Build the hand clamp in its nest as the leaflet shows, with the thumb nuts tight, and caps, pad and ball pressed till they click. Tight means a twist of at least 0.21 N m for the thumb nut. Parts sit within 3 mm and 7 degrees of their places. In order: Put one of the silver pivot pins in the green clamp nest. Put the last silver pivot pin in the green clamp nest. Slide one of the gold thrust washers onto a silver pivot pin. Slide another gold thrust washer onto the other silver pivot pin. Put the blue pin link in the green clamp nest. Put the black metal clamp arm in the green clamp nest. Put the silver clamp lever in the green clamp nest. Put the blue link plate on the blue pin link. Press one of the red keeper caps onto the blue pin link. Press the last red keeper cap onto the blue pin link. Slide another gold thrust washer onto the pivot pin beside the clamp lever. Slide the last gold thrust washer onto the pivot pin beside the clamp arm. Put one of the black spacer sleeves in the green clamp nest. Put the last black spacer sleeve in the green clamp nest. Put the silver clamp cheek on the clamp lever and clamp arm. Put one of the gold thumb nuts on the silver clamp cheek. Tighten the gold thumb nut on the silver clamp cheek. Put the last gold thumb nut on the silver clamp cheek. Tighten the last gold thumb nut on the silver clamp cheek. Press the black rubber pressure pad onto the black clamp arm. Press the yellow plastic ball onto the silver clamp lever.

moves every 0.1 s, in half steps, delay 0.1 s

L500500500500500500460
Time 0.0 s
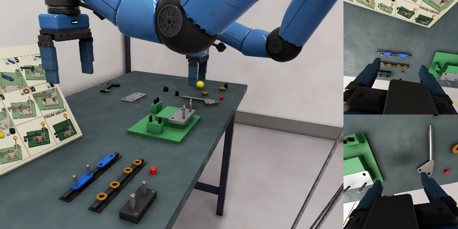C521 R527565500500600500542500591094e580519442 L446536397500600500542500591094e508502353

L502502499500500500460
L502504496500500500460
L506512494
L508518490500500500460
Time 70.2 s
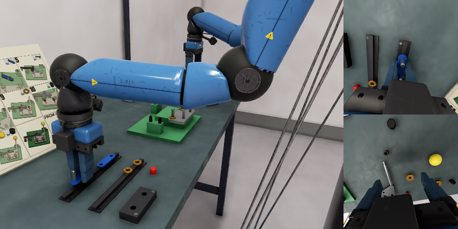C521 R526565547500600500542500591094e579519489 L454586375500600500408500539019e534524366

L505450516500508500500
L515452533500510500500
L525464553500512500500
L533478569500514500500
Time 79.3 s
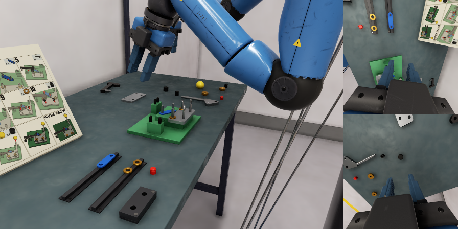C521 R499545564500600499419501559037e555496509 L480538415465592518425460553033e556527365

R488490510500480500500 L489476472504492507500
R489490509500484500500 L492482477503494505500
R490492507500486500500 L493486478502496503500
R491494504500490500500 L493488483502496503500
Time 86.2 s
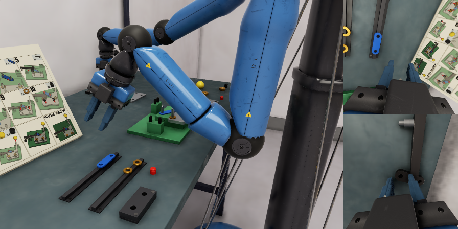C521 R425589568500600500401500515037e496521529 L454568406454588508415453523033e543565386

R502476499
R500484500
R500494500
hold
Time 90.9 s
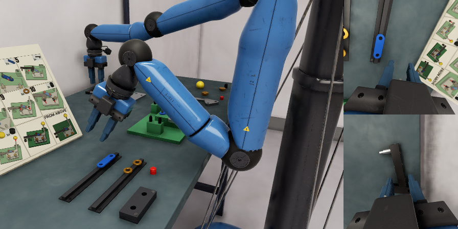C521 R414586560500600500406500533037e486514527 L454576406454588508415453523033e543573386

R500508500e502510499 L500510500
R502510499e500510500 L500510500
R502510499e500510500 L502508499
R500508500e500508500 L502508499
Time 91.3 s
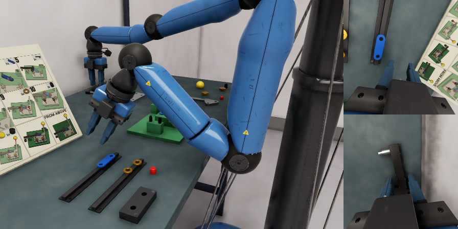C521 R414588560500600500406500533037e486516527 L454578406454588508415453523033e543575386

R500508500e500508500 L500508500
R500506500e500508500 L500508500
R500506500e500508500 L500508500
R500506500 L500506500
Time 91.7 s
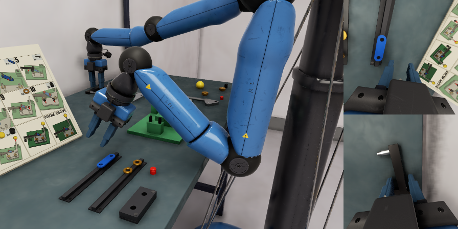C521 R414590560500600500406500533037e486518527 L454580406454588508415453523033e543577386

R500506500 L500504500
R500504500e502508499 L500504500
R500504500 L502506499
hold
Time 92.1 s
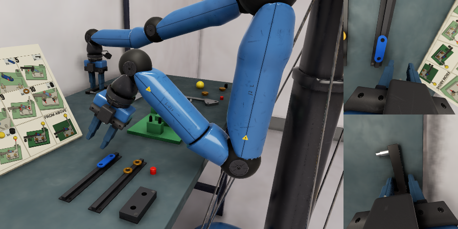C521 R414591560500600500406500533037e486519527 L454581406454588508415453523033e543578386

R500500500 L500502500
R502502499
hold
hold
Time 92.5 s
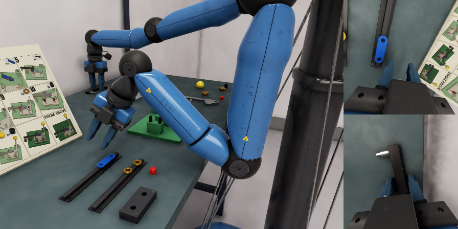C521 R414591560500600500406500533037e486519527 L454582406454588508415453523033e543578386

hold
R500500500500502500464
hold
hold
hold
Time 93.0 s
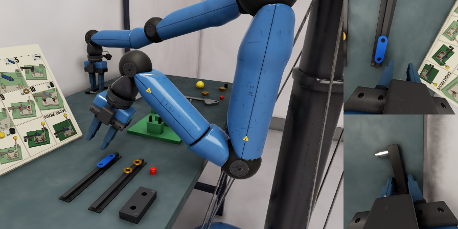C521 R414592560500600500406500534027e486519527 L454582406454588508415453523033e543578386

hold
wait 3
R500498500
R500492500 L500494500
R500482500e502492499 L500484500e498486501
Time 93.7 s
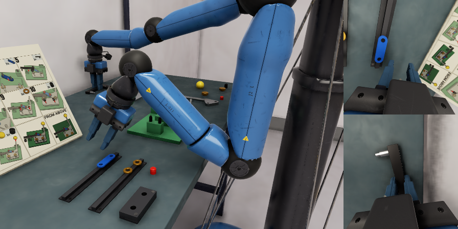C521 R414592560500600500406500533020e486519527 L454582406454588508415453523033e543578386

R500468500e500474500 L500472500e500472500
R501458497e500464500 L502462499e500462500
R503448497e502466499 L503454497e496460501
R502444499e502466499 L501448497e492460503
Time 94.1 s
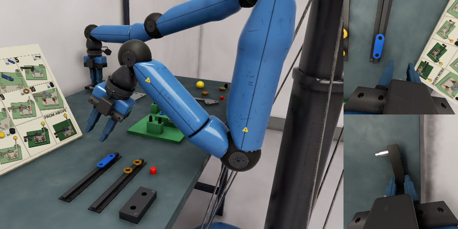C521 R414585560500600500406500534020e486515527 L454575406454588508415453523033e543573386

R500452500e502464499 L502454499e496460501
R500458500e500462500 L500462500e500460500
R500458500e500460500 L500462500e500460500
R500458500e500458500 L502462499e502460499
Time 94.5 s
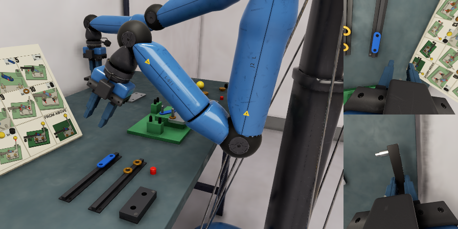C521 R414576560500600500406500534020e487507527 L454566406454588508415453523033e542565387

R502456499e500460500 L502460499e502460499
R502454499e500460500 L502458499e500460500
R502456499e500460500 L502460499e500460500
R500456500e500460500 L502460499e500460500
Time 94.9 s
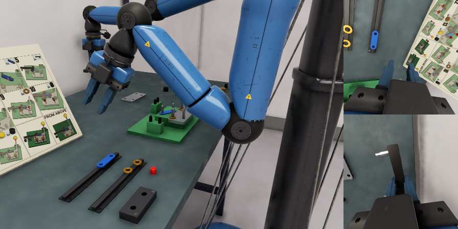C521 R414566560500600500406500534020e487498527 L454556406454588508415453523033e542556387

R500458500e500460500 L502462499e502460499
R499458498e500460500 L500460500e500460500
R501458497e500460500 L499460498e500460500
R502458499e500460500 L501460497e502460499
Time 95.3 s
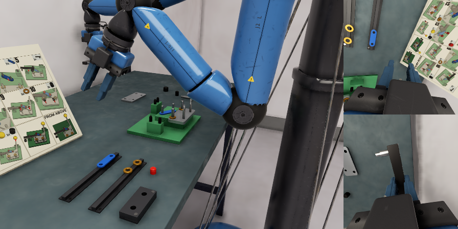C521 R414557560500600500406500534020e487490527 L454547406454588508415453523033e542547387

R502456499e500460500 L502460499e502460499
R502456499e500460500 L502460499e500460500
R500456500e500460500 L502460499e500460500
R500458500e500460500 L502460499e500460500
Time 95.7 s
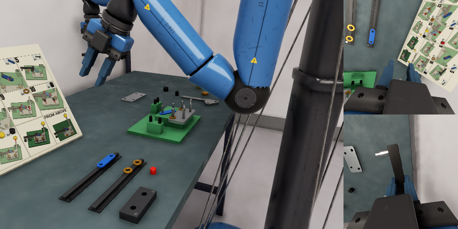C521 R414548560500600500406500534020e487481527 L454538406454588508415453523033e542538387

R500460500e500458500 L502462499e502460499
R502466499e498456501 L502470499e508460497
R502476499e498462501 L502480499e509468497
Re498480501
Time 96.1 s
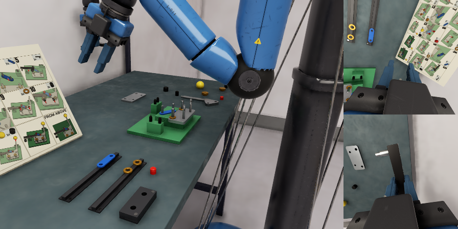C521 R414541560500600500406500534020e486472527 L454532406454588508415453523033e542529386

hold
hold
hold
hold
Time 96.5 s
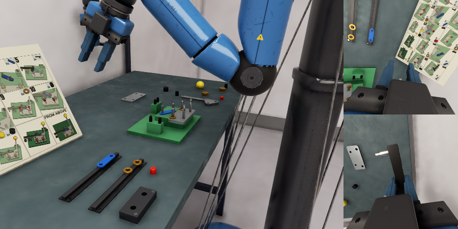C521 R414541560500600500406500534020e486469527 L454531406454588508415453523033e543528386

R501494497
B495501491
B486502475
L504496499 B476504458
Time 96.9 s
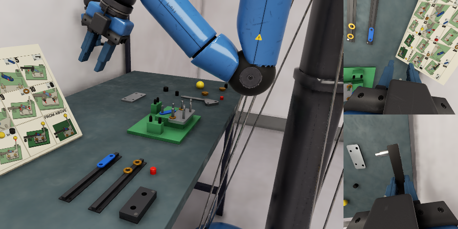C521 R417541562501600500406501535020e488469527 L454531408454588509415454525033e543528386

B470506446
B467507441
B468507444
B474506454
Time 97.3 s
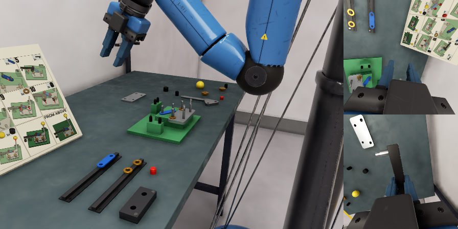C521 R454540582500600500414500550020e514469535 L465530423456588516421453539033e547528387

B484504470
B494501487
hold
hold
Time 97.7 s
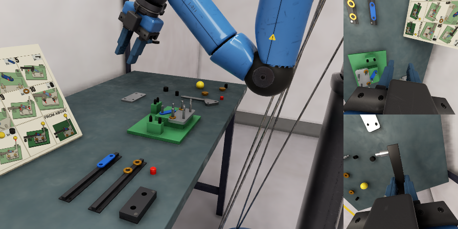C521 R471540587500600500418500557020e532470537 L470530428457588520424453544033e550528387

hold
hold
hold
hold
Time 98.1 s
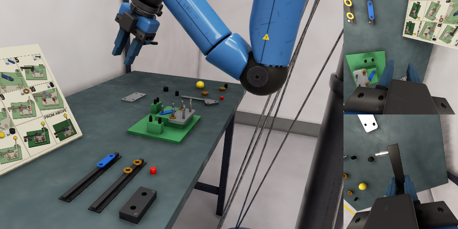C521 R470541588500600500418500557020e531469537 L469531429458588520424453545033e550528387

hold
hold
hold
R501498497 L499502498
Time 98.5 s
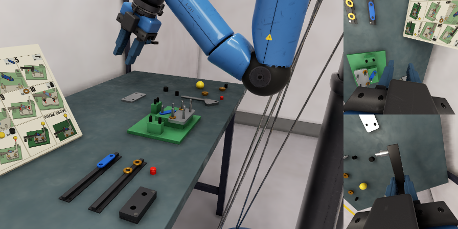C521 R470540587500600500418500557020e532469537 L470531429457588520424453545033e550528387

R505496492 L502502496
R505496485 L503504491499500498500
R503496479 L501508487499498496500
R503500472500498500500 L496514483498498494500
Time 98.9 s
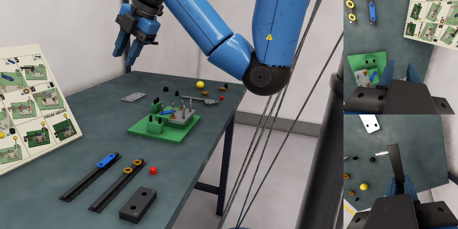C521 R471541585500600500418500557020e533473536 L469532428458589519423454545033e550528387

R504502466 L492518481497498495500
R505504461 L491522479497498495500
R507504452500498500500 L494526476497498492500
R509506444 L492528469496498491500
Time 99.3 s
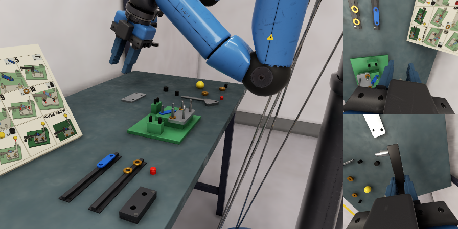C521 R471542578500600500417500556020e535484530 L468536424462591517420459544033e551528387

R510508439500498500500 L491530468496498491500
R509510434500496500500 L491532468496498491500
R509510430 L491532468496496491500
R508510425499498498500 L491532468496496491500
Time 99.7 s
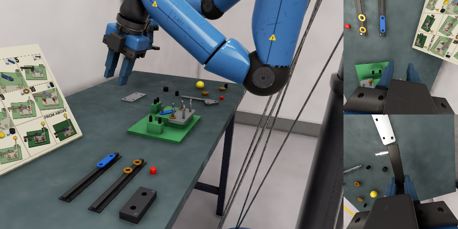C521 R474544564500600500416499554020e540496522 L466543417469594514417466544033e550528387

R510510424499496498500 L493530467496498491500
R512510423 L494530468496498491500
R511512421498496501500 L495532470496496491500
R509512422 L493534471496496491500
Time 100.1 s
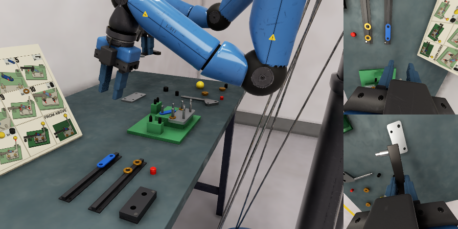C521 R476547547500600500415500552020e544505512 L464551410476597511413474543033e549528387

R509510422499496498500 L494536473495498489500
R509512422 L497538473493498490500
R509516422500498500500 L499540477495496492500
R507514424500496500500 L500542481496496491500
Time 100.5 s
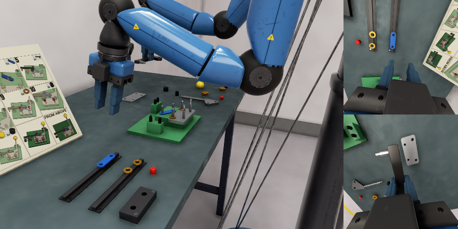C521 R478551530500600500413500550020e549511503 L463559404484598507411482542033e547527387

R507508424 L501542483496498491500
R509506422500496500500 L499540484496498491500
R511508421 L497540485496498491500
R510508420498498501500 L499538484496498491500
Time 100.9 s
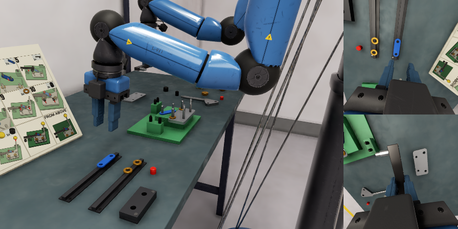C521 R479553513500600501412500547020e554516495 L462569401491600504409491540033e545527387

R509510418497496499500 L500536486497498492500
R510510420 L500530488497498495500
R512510423500496500500 L502526492497498495500
R510508424 L501520494498498494500
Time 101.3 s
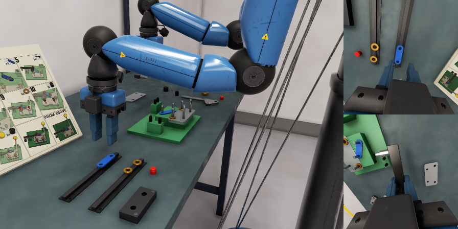C521 R482556495500600500411500546020e558518488 L462576398497600501408497539033e543527387

R511510421500496500500 L501514497
R510512424 L501508497499498498500
R513516425 L502506496
R517514424499496498500
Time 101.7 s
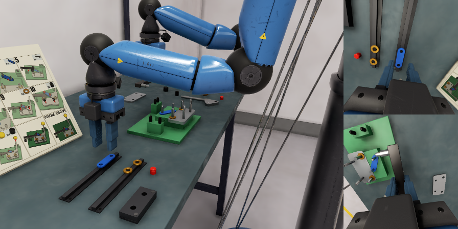C521 R484559478500600501410500544020e561520482 L462580397500600500407500538033e541527387

R521510426
R521510434498496501500
R518510440
R517510449
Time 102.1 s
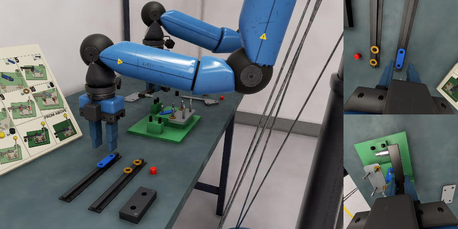C521 R488563462500600500409500541020e564521478 L462580397500600500407500538033e542527387

R513510454500498500500
R511508459
R510506465
R509504473499498498500
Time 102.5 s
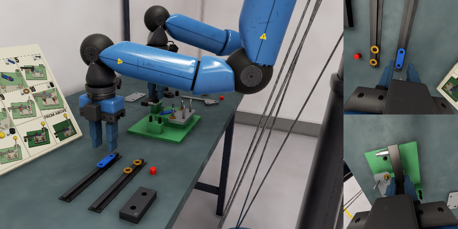C521 R491565452500600500408500540020e566522475 L462580397500600500407500538033e542527387

R505502478
R502500484
R503498491
R502498496
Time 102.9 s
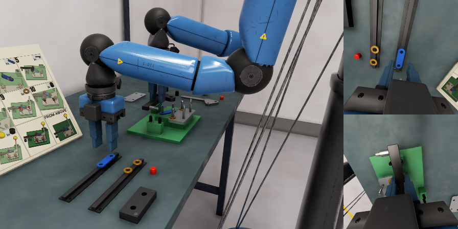C521 R492566448501600500408501539020e566521473 L462580397500600500407500538033e542527387

hold
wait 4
R503496501
R504498499
L503498501
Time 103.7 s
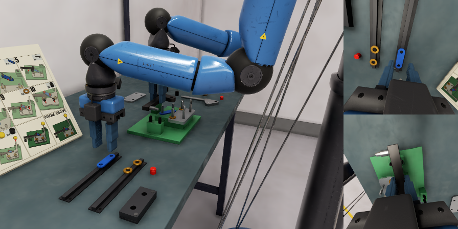C521 R492566448501600500408501539020e567522473 L462580397500600500407500538033e542527387

hold
L502500499
hold
R501500502
R503502501
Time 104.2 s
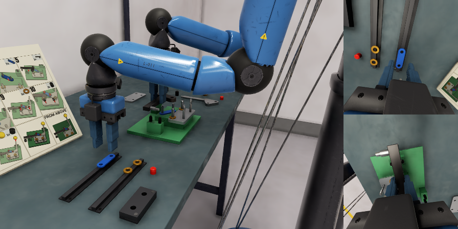C521 R492567448501600500408501539020e567522473 L462580397500600500407500538033e542527387

R506506501
R506510501
R504512499
R502512499
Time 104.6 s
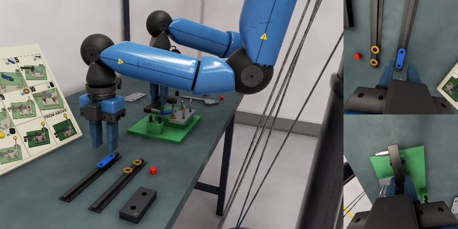C521 R493568448501600500408501539020e568522474 L462580397500600500407500538033e542527387

R502508499
R502504499
hold
R501498502
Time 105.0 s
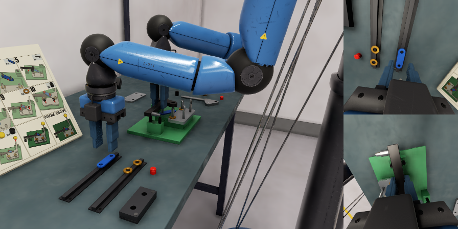C521 R493571448501600500408501539020e568522474 L462580397500600500407500538033e542527387

hold
hold
R502498499
R502502499
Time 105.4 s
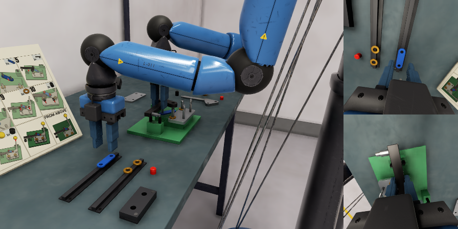C521 R494571448501600500408501539020e568522474 L462580397500600500407500538033e542527387

R502504499
R502504499
R502502499
R502500499
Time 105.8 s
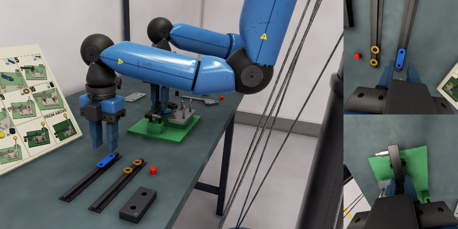C521 R494573448501600500408501539020e569522474 L462580397500600500407500538033e542527387

R500500500
R500502500
R501502502
R501502502
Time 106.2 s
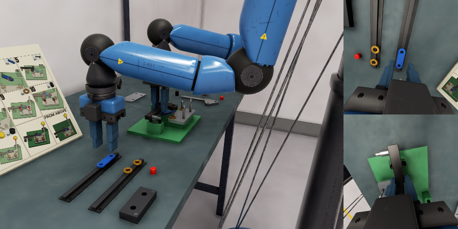C521 R494574448501600500408501539020e569522474 L462580397500600500407500538033e542527387

R500502500
R502502499
R502500499
R502500499
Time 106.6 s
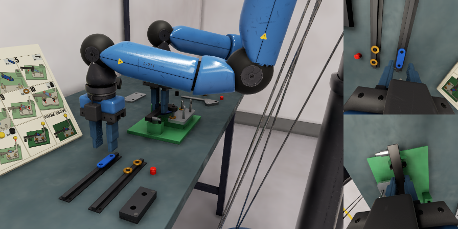C521 R494575448501600500408501539020e569522474 L462580397500600500407500538033e542527387

R502502499
R502504499
R500504500
R500504500
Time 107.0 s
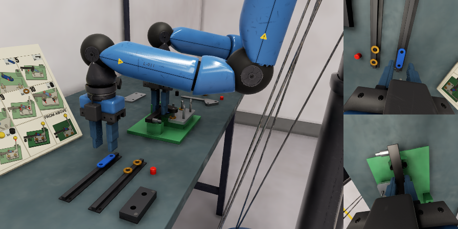C521 R494576448501600500408501539020e569523474 L462580397500600500407500538033e542527387

R500504500
R500504500
R498502501
R498502501
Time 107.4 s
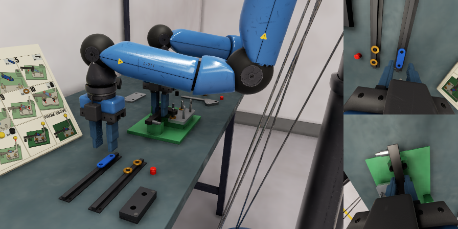C521 R494577448501600500408501539020e569523474 L462580397500600500407500538033e542527387

R500502500
R500504500
R500504500
R502504499
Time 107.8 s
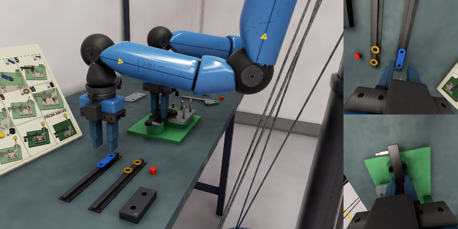C521 R494579448501600500408501539020e569522474 L462580397500600500407500538033e542527387

R503502501
R503502501
R501504502
R503506501
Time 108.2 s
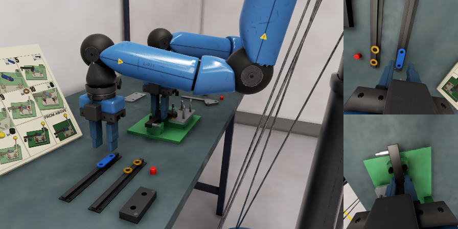C521 R494580448500600500408500539020e569523474 L462580397500600500407500538033e542527387

R503506501
R500498500
R503498501500500500500
hold
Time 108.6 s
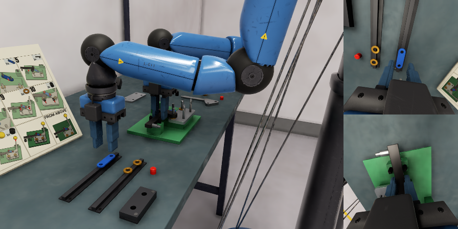C521 R494580448500600500408500539020e569523474 L462580397500600500407500538033e542527387

hold
hold
hold
R503500501500500500514
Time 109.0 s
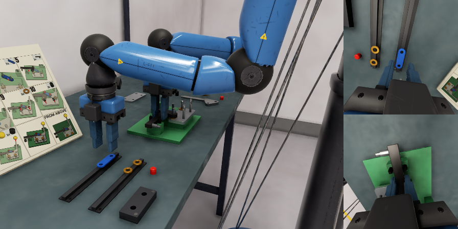C521 R494580448500600500408500539020e570523474 L462580397500600500407500538033e542527387

R503500501500500500510
hold
hold
hold
hold
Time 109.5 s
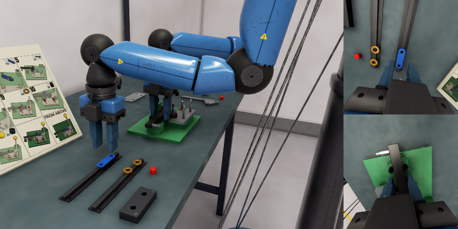C521 R494580448500600500408500539033e570523474 L462580397500600500407500538033e542527387

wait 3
R500496500
R501490502
R503484501
R502480499
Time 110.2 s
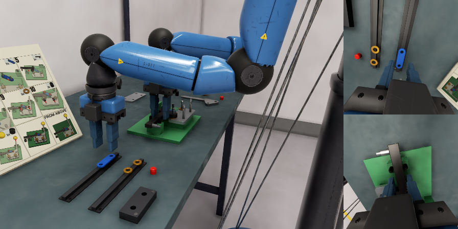C521 R494579448500600500408500539030e570523474 L462580397500600500407500538033e542527387

R499470498
R499460498
R502454503500506500500
R507450514500514500500
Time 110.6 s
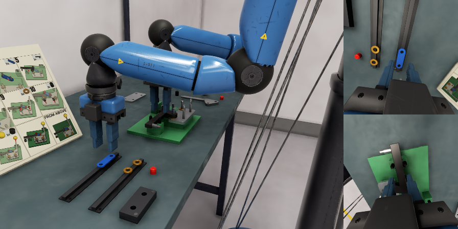C521 R494573448500600500408500539030e569523474 L462580397500600500407500538033e542527387

R513460535500522500500
R521476551500530500500
R528490561500534500500
R529496562501536497500
